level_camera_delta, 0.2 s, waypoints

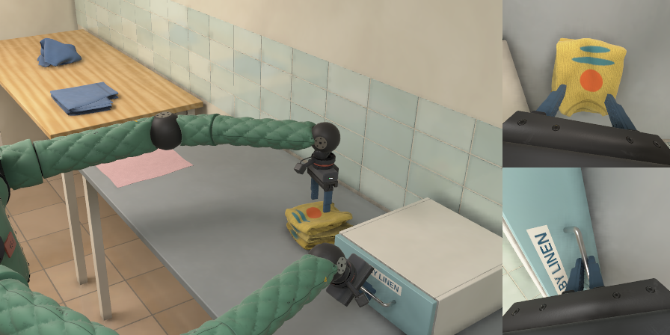R 294 950 1207, 58 71 40, -59 71 -40, 10. L 214 914 1589, 0 100 -1, -34 1 94, 72. Base. Camera 1020, 0 45 89, 100 -1 0

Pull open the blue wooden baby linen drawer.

R500500499500500500497 L491483498500500500496 B500500500
